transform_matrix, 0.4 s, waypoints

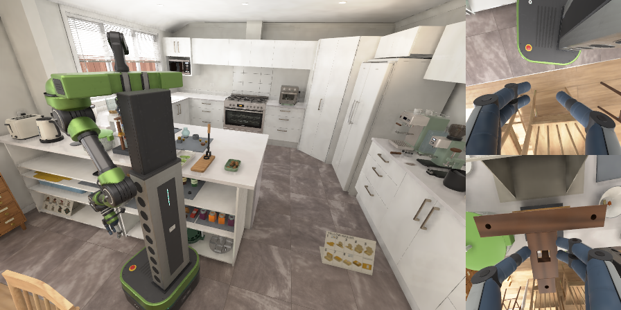R 677 -339 1225, -1 0 -100, -96 -28 1, 37, tips 0 -28 144, 12 27 146, -12 27 146. L 37 219 761, 0 0 -100, -100 0 0, 40, tips 0 29 145, 12 -28 146, -12 -28 146. Base. Camera -915 584 1675, 44 -78 -44, -86 -51 4
right matrix: 0.278 -0.961 -0.008 0.677 -0.961 -0.278 -0.001 -0.339 -0.002 0.008 -1.000 1.225; gripper: 0.037; thumb: 0.000 -0.028 0.144; index: 0.012 0.027 0.146; middle: -0.012 0.027 0.146
left matrix: 0.003 -1.000 -0.002 0.037 -1.000 -0.003 0.004 0.219 -0.004 0.002 -1.000 0.761; gripper: 0.040; thumb: 0.000 0.029 0.145; index: 0.012 -0.028 0.146; middle: -0.012 -0.028 0.146
base: 0.000 0.000 0.000

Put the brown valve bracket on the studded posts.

right matrix: 0.278 -0.961 -0.007 0.677 -0.961 -0.278 -0.001 -0.339 -0.001 0.007 -1.000 1.221; gripper: 0.023; thumb: 0.000 0.001 0.134; index: 0.012 0.001 0.136; middle: -0.012 0.001 0.137
left matrix: -0.005 -1.000 0.002 0.037 -1.000 0.005 0.006 0.218 -0.006 -0.002 -1.000 0.761; gripper: 0.039
base: -0.001 0.000 0.000
